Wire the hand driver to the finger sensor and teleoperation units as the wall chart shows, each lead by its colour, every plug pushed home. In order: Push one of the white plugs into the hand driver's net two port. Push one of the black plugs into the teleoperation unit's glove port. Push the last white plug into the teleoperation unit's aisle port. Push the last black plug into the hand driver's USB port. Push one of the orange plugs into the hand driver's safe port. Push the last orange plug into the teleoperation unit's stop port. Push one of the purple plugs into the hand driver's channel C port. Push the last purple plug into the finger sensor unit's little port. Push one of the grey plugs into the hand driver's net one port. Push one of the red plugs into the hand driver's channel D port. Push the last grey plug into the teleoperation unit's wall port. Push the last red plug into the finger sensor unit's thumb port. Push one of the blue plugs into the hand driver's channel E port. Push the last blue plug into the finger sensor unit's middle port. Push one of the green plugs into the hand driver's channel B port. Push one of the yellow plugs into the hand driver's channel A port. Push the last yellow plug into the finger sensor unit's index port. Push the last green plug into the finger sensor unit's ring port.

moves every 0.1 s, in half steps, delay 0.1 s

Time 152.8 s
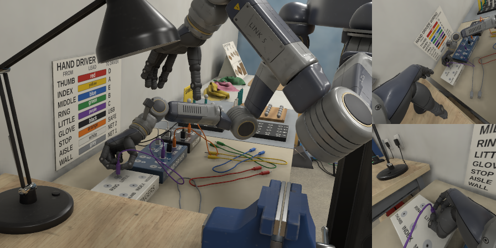C516 R461611507511570429401502486002t518534606i519557608m507546562r490543556l478542551e554589574 L499541459495600498570502428096t515512623i521394624m504394625r487393622l472396602e562540400

Rt500506497i501494496
Rt500507497i501492496
Rt500509496i501491495
R502500500506500500500t501514493i502487492m500499501r500500501
R502500500512500501500t502519489i504483488
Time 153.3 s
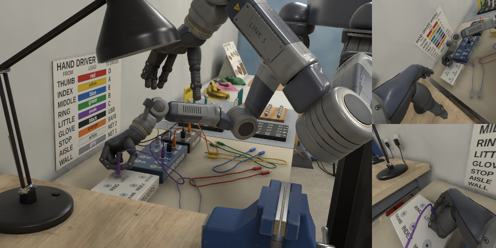C516 R461611507511571431401502486002t517535606i519557608m507545562r490543556l478542551e554589574 L499541459495600498570502428096t515512623i521394624m504394625r487393622l472396602e562540400

R500500498516500503500
R498498500518500503500t502517491i502484489r500500499
R500504500512500501500t502516492i503484490m500501499
R502510502t502518490i504483488
R504514502t502519488i504482487
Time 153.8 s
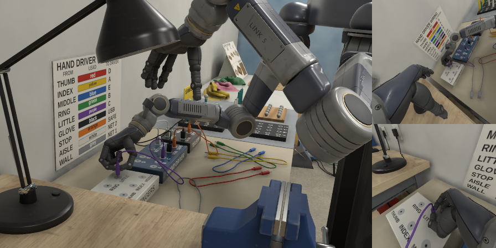C516 R461612507510579439401503487002t518535607i519557608m507545562r490543556l478542551e552588574 L499541458495600498570502428096t515512623i521394624m504394625r487393622l472396602e562540400

R504514502
R504518500i504482488
R506522500
R506526500
R506526498
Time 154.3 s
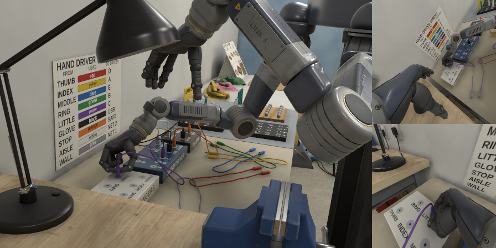C516 R461614508510578439401502487002t519535606i519557607m507546562r490543556l478542551e553589574 L499541459495600498570502428096t515512623i521394624m504394625r487393622l472396602e562540400

R506524498
hold
R506522498
hold
hold
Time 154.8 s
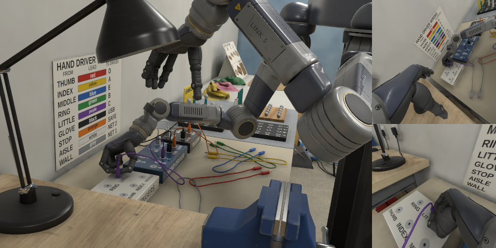C516 R461614508509578438401501487002t519534606i519556607m507546562r490543556l478542551e553589574 L499541459495600498570502428096t515512623i521394624m504394625r487393622l472396602e561540400

R504514498
R502504498
R500498498
R500496498
R502494498
hold
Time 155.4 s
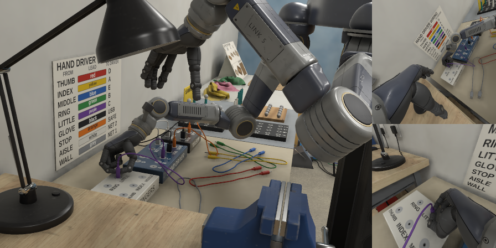C516 R461614508510579439401503487002t519534607i519556608m507546562r490543556l478542551e552589574 L499541459495600498570502428096t515512623i521394624m504394625r487393622l472396602e561540400

hold
R502498498t501514492i503488493
R502496500t500503499i500497499
R499484510t500499500i500501500
R497464520t500497501i500502500
R496434528t501495501i500504500
R498410528t500495501i499507500m500499503r500498502l500499502e473482519
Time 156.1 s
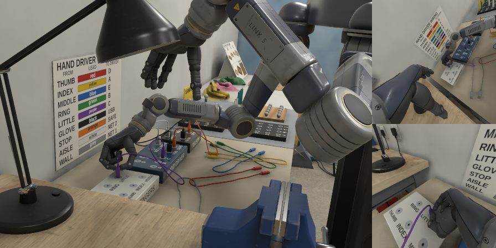C516 R460609510510578439401503487004t518533607i519557608m507546562r490543556l478542551e551588575 L499541458495600498570502428096t515512623i521394624m504394625r487393622l472396602e562540400

R503398516t499498499i499506500m500499506r500499504l501497503
R510398505r500497505l501498505
R530414492m500500506r500499506l500499503
R547436483m500500506r500500504l500500502
R545464482500498500500m500499505r500500504l500500502
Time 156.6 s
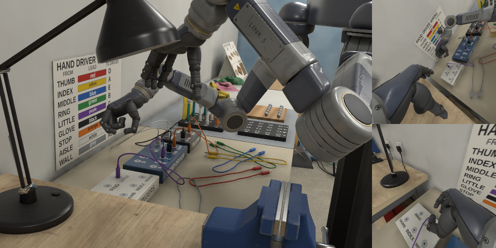C516 R463585513510579439401502487009t518530607i518564608m507544569r490540561l479539555e546584577 L499541459495600498570502428096t515512623i521394624m504394625r487393622l472396602e562539400

R533484490m500500502
R518496495m500500502l500500502
Rr500500501l500500502
hold
hold
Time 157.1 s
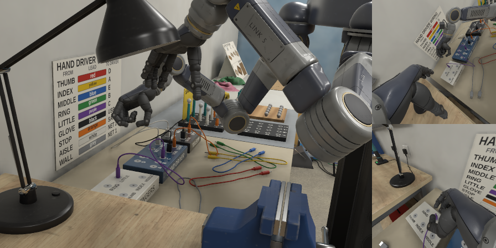C516 R470580510510579439401502486009t518530607i518564608m507544574r490540565l478539558e547585576 L499541459495600498570502428096t515512623i521394624m504394625r487393622l472396602e562539400

R502498502l501500501
Rt500497504i499504506
Rt500486514i497517515
Rt501474518i496532516
Rt501466512i499535508
Rt498472504i501523501
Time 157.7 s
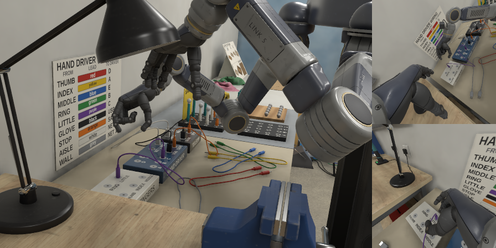C516 R470580510510579439401502486041t518511623i514589625m507544574r490540566l479539560e547585576 L499541459495600498570502428096t515512623i521394624m504394625r487393622l472396602e562539400

Rt497483499i502510499
hold
hold
R517502487500502500500t499505501i499497501
R534506468500504500500t499512501i499489501
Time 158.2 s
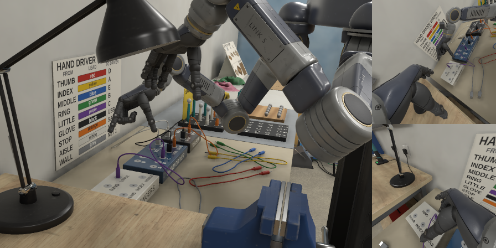C516 R471580509510579439401503487069t515489623i515603625m507544574r490540566l479539560e548586576 L499541459495600498570502428096t515512623i521394624m504394625r487393622l472396602e562539400

R553510445500508502500t500515501i500488501
R570514428500512502500t500512500i500489500
R579516418500514502500t500511500i500490500
R581516418500514502500t500512500i500489500
R578522420500514500500t500513500i500489500e523510477
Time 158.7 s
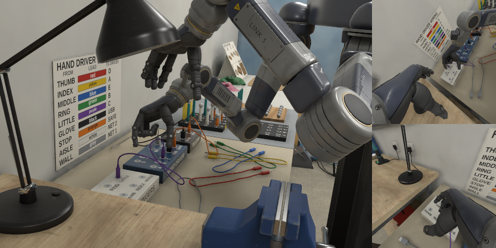C516 R487584491503579438400501496043t515508625i515586626m507544574r490540566l479539560e556590570 L499541459495600498570502428096t515512623i521394624m504394625r487393622l472396602e562539400

R576530422500514500500t500511500i500489500e519508481
R568550432500514502500t500509500i500488500
R557570445500512502500t500508500i500489500
R536582466500510502500t500508500i500493500
R517584485500508502500t500503500i500496500
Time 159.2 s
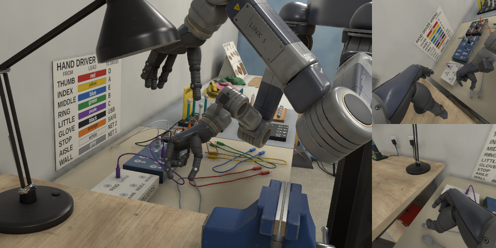C516 R505598472495579439400500509019t515523625i515569626m507544574r490540566l479539560e564593565 L499541458495600498570502428096t515512623i521394624m504394625r487393622l472396602e562539400

R506566498i500497499
R502540502t500502500i500499500
R500518502t500502500
R502504502
hold
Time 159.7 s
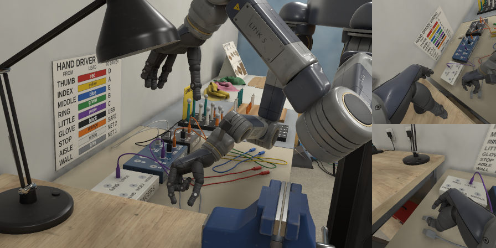C516 R506611471493579439401499511013t515527625i515567626m507544574r490540566l479539560e572595567 L499541458495600498570502428096t515512623i521394624m504394625r487393622l472396602e562539400

hold
hold
hold
R500498504
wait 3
R500514502500494500500
R500530500500488498500
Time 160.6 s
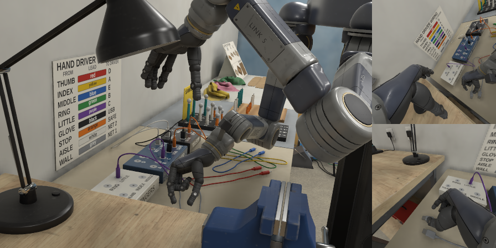C516 R506611472493579439401500511013t515527625i515567626m507544574r490540566l479539560e572595567 L499541458495600498570502428096t515512623i521394624m504394625r487393622l472396602e562540400

R498542498498486498500
R498546496498488500500
R500538498
R504522498500498500500
R504510500
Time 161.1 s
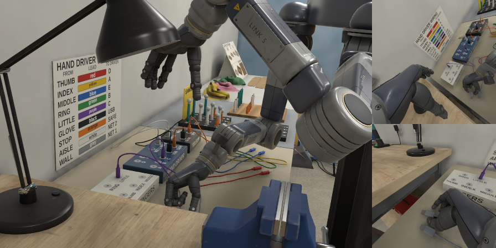C516 R506622470500579438400501501013t515527625i515566626m507544574r490540566l479539560e574595568 L499541458495600498570502428096t515512623i521394624m504394625r487393622l472396602e562539400

hold
hold
Rt499504500i500494500
Rt499505500
Rt499506500i500493500
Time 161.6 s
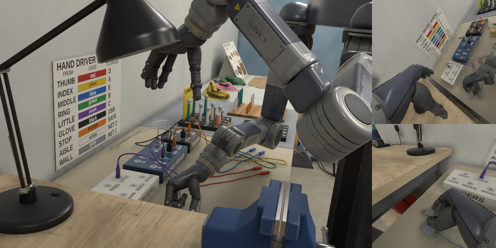C516 R505622470499578438400500501009t516530625i516564626m507544574r490540566l479539560e574595568 L499541459495600498570502428096t515512623i521394624m504394625r487393622l472396602e562540400

Rt499506499i500492499
Rt499506499i501492499
Rt499502499i500495499
Rt500507498i501491497m500499499r500500499l500500499
R504502500t500513496i502486495m500500497r500500497l500500497
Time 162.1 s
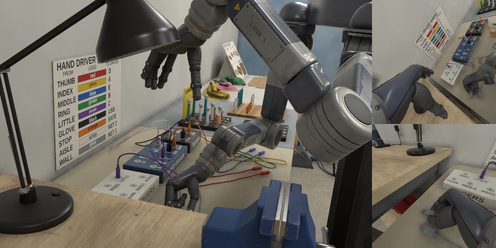C516 R505622470499578438400500501005t516532625i516560626m507544574r490540566l479539559e574595568 L499541459495600498570502428096t515512623i521394624m504394625r487393622l472396602e562540400

R506488502t501516495i503484494
R510470509m500500497r500500497l501500497
R524448531t501511497i502489497m500500497r500500497l501501498
R545434557504500500500t501508498i501493498m500500497l501501498
R560438577518504501500i500492498m500500497r500500497l500500498
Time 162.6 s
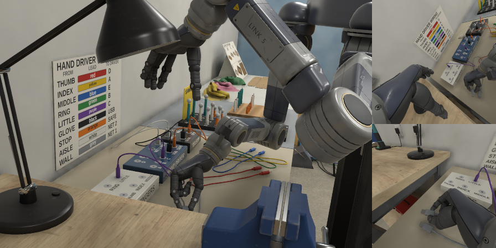C516 R509614475500579439400501501004t515533624i517559626m507544570r490540561l479540555e578596569 L499541458495600498570502428096t515512623i521394624m504394625r487393622l472396602e562540400

R565448588534506500500t501510497i501490496m500500497l500500498
R561452593542506498500t501511497i501488496m500500497r500500497l500500498
R551452599546508496500t501513496i502487495m500500497l500501498
R538452604548510495500t502514495i502486495m500500497r499501498
R527454602548508495500t502516495i503485495m500500497l500501499
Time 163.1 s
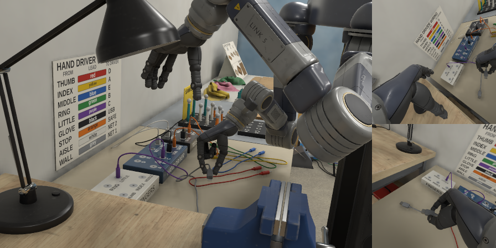C516 R525599504497596473400500509004t516533624i516559626m507544565r490540558l479541552e586596570 L499541458495600498570502428096t515512623i521394624m504394625r487393622l472396602e562540400

R518470567532506496500m500501498l500501499
R508486532516502497500r500501499
R503492516510500499500i502484494
R503492514508502498500t501510497i501488496r500502499
R503494514506502498500t501507498i500492497
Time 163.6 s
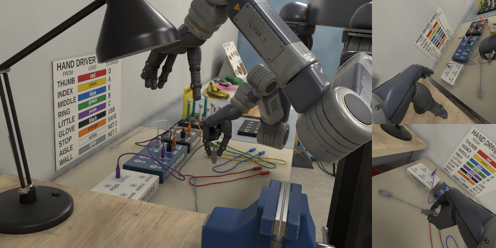C516 R527594515499599490401500511004t516534624i517559626m507545563r490542556l478542551e581596569 L499541459495600498570502428096t515512623i521394624m504394625r487393622l472396602e562540400

R503494514506500498500m500500501r500501500
R503494514508500498500r500500501l500500501
R503494514506502500500i501492498m500499502
R503494512506502500500
R503494512506502498500
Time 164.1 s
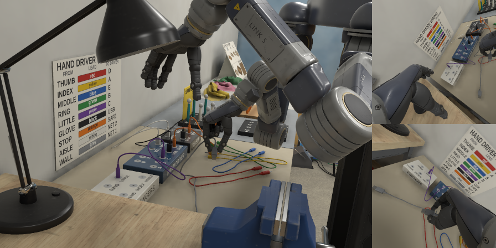C516 R528593519500600496401500513004t516533624i515560626m507544564r490542557l478542552e578596569 L499541459495600498570502428096t515512623i521394624m504394625r487393622l472396602e562539400

R501492512506500500500e494500494
R499490510504500500500e511502485
R503494512504502500500e521502479
R505496516508502498500e525502481
R503494516e521500481
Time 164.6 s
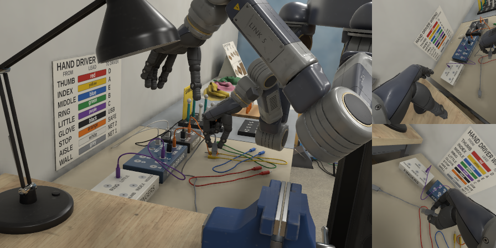C516 R528591522501600502401500514004t516533624i515560626m507544565r490542557l478542552e580596564 L499541458495600498570502428096t515512623i521394624m504394625r487393622l472396602e562539400

R501494514506500500500e519500483
R503496516508502500500e519500483
R499494520510502499500e521500475
R492492528514502499500e520498467
R488492531516504497500e514496465
